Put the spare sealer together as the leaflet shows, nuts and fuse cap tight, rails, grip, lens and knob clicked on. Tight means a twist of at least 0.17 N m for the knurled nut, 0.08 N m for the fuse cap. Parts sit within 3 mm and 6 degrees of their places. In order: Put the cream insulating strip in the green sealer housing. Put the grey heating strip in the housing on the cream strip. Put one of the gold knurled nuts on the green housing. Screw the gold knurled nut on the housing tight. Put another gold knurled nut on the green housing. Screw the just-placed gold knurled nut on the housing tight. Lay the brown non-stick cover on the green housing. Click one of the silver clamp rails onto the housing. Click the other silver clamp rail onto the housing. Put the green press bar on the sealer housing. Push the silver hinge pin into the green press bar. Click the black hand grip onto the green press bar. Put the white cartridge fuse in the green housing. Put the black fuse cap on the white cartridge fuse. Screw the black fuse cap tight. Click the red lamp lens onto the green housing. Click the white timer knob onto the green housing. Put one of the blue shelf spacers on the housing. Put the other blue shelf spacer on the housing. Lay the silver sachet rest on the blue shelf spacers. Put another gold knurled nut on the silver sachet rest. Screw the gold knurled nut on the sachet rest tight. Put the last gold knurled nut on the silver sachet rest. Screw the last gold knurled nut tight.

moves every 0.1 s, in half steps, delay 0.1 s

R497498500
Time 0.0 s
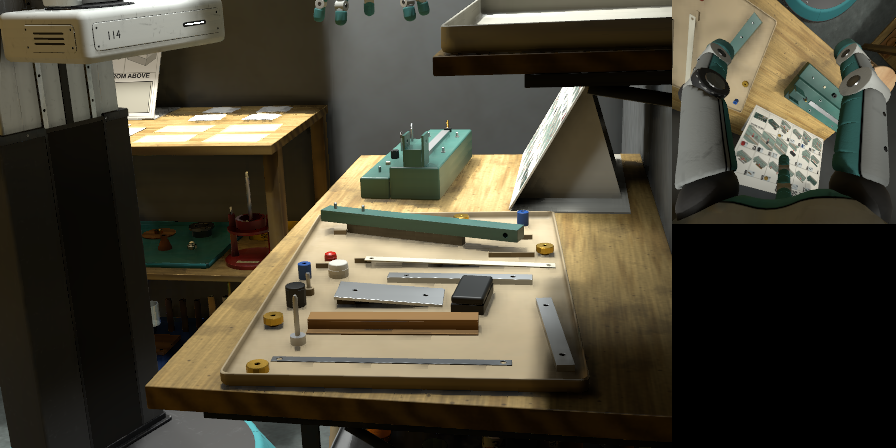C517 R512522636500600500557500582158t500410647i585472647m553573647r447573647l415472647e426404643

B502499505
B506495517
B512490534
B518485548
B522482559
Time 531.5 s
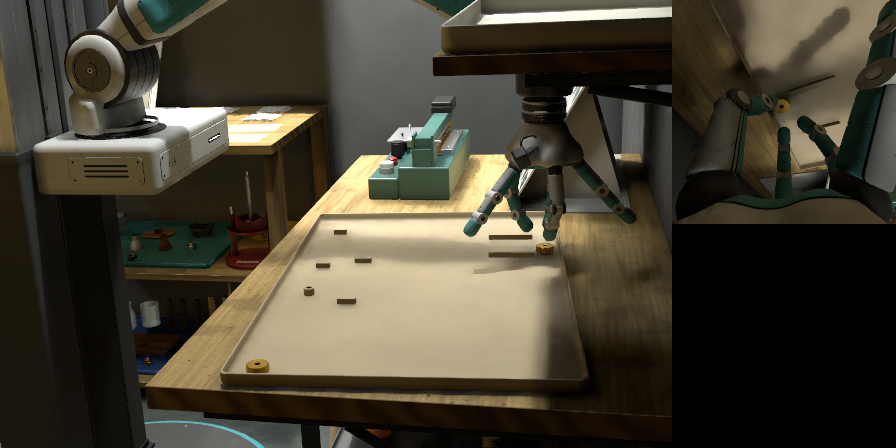C517 R566596564499600500487500599036t500474647i613463629m515521647r485521647l390464631e479490596

R497520499
R497520499
R498510501
hold
hold
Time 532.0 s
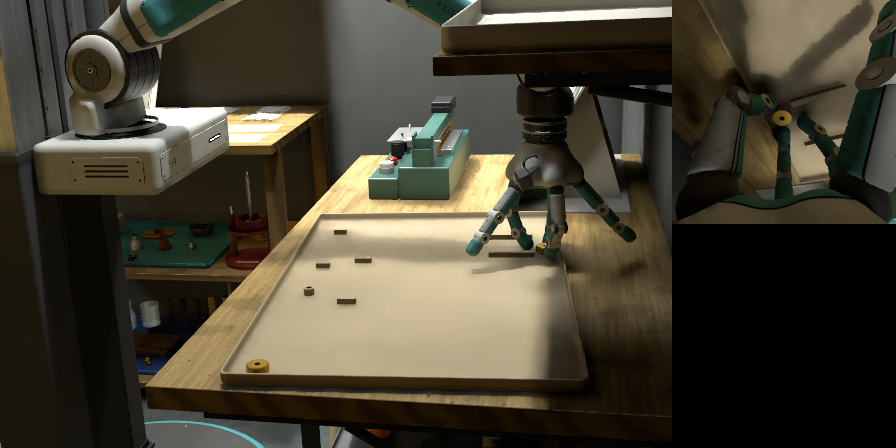C517 R566600564500600500486500599036t500474647i613463629m515521647r485521647l390464631e480491595

hold
Rt500504500m498497500r502497500l498499498
Rt500505500m497496500r503495500
Rt500505500m497496500r503495500
Rt500505500m497495500r504495500
Rt500505500m497495500r504495500
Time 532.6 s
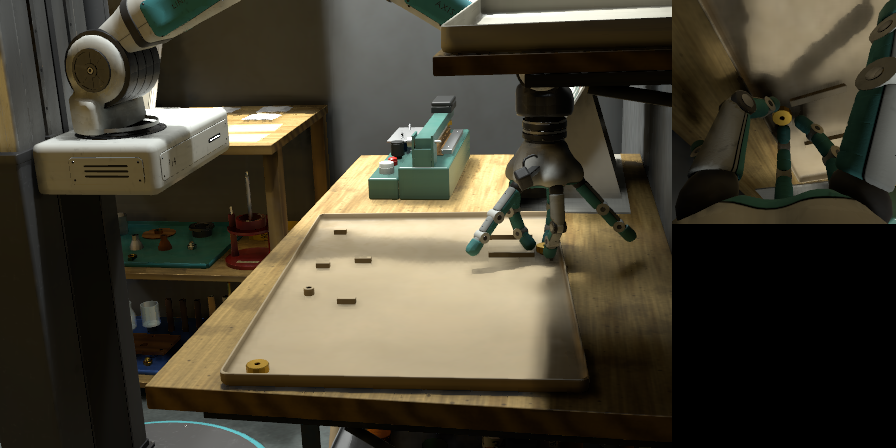C517 R566600564500600500486500599026t500479647i613463629m512517647r488517647l389464631e480491595

Rt500505500m497495500r504495500
Rt500500499m497495499r501499499
R497500499t500500499m498497500
Rt500511495i497501502m495494496r506491495l499500499
Rt500520490i494502505m491489492r511485491l502501502
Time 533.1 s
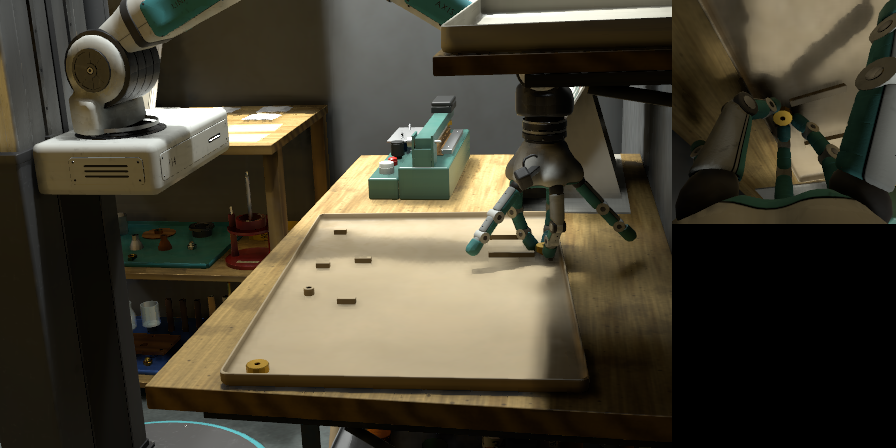C517 R566600564500600500486500599020t500481647i613464629m510513647r489515647l389464631e480491595

Rt500520489i494502505m491488491r511485491l506502505
Rt500518490i494502505r510486491l507502506
Ri494502505l507502506
R498492501i494502505m492489492r509485491l506502505
R498478501i494502504
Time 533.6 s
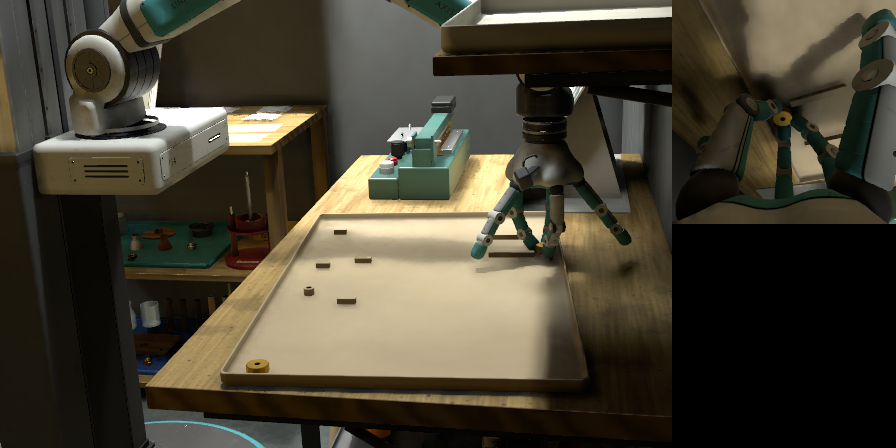C517 R566600564500600500486500599018t500483647i604467637m509512646r490514647l397467638e480491595

R497464499i494502504
R497454499i493502504
R497462499i493502504
R500480500i493502504
Ri493502504
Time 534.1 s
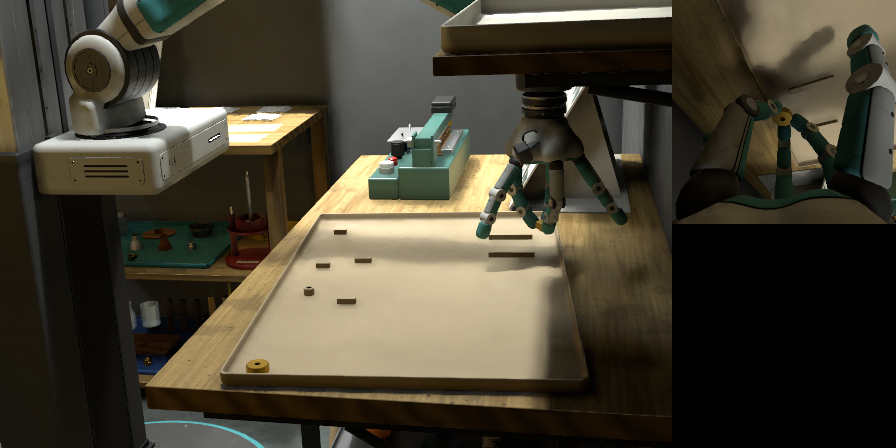C517 R566591564500600500486500599018t500483647i594469643m509512646r490514647l401468641e478487596

hold
hold
R468498506
R435498514
R411494519
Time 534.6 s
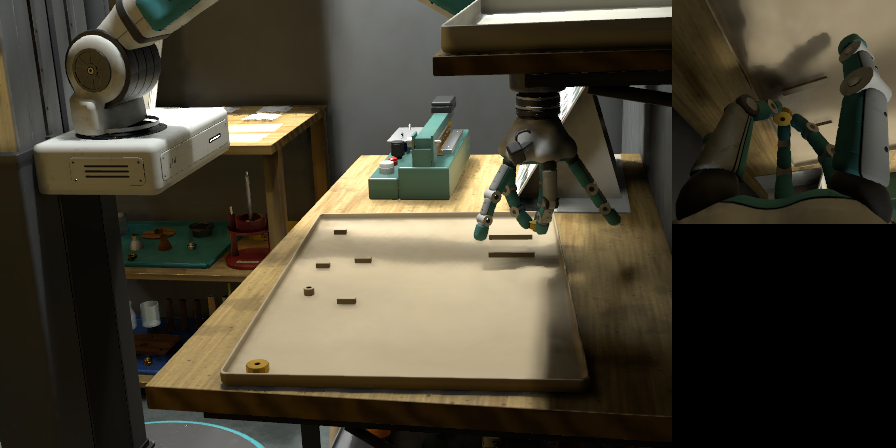C517 R559592566500600500486500599018t500483647i589471645m509512646r490514647l401468641e474482597

R398496524t500520488m491487491r510483489
R395496534500508500500t500521487m490487490r511482488
R399490550500518500500m490486489r511481487
R419482579500536500500t500524485m489484488r513480486
R440474605500556500500
